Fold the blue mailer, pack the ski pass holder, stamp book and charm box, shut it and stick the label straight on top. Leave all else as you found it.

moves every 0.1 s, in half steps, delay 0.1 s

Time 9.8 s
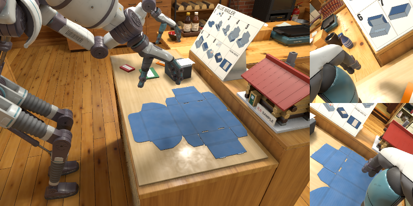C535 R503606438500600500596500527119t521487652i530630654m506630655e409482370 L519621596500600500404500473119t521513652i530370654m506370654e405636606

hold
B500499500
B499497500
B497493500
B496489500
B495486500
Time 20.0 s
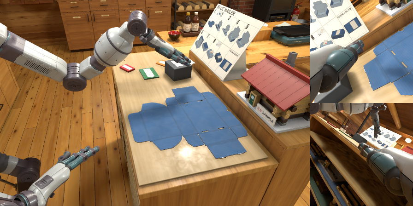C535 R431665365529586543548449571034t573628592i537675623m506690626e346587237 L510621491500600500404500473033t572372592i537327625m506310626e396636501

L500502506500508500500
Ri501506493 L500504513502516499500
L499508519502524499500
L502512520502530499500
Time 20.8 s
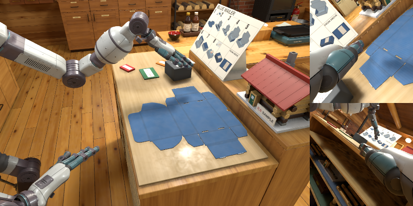C535 R431665365529586543548449571032t572628592i537672626m506690626e346587237 L511624497501600503400500502034t572372591i537326624m506310626e392635509

L517516514502534499500
L518518511501534498500
L520520511501534498500
L522520510502534499500
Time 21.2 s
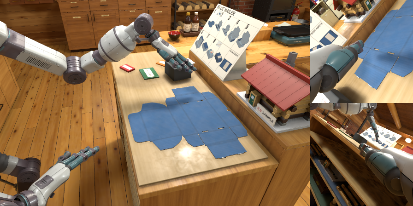C535 R431665365529586543548449571033t572628592i537674624m506690626e346587237 L514628500502600504405501530034t572372591i537326624m506310626e393631513

L523520508502536499500
Ri500499500 L525522507500536500500
Ri500504495 L525524507502534499500
L527524507501534498500
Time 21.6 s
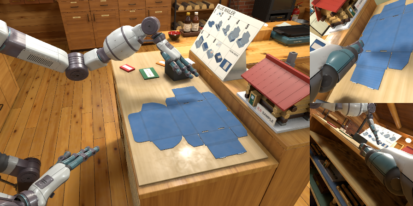C535 R431665365529586543548449571032t572628592i537672626m506690626e346587237 L519633501503600505416500554034t572372591i537326624m506310626e398626514

L530526502501534498500
L533528498501534498500
Ri500499500 L540528494501534498500
L544528493501534498500
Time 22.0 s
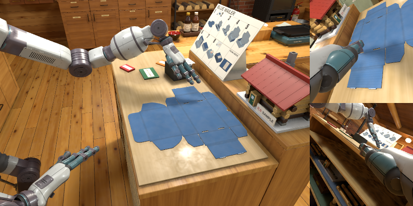C535 R431665365529586543548449571034t572628592i537675623m506690626e346587237 L525638502505600505430500571034t572372591i537326624m506310626e402622513

L548532488501536498500
Ri501506493 L554536484501536498500
L557536483501534498500
L556534483503532497500
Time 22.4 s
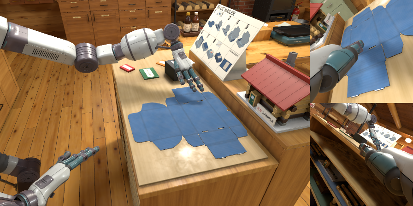C535 R431665365529586542548449571033t572628592i537673625m506690626e346587237 L537646499508600504453501588034t572372591i537326624m506310626e418608506

Ri500499500 L546528486503526497500
Ri500499500 L534520490501520498500
L517510495
Ri501506493 L506502498502504499500
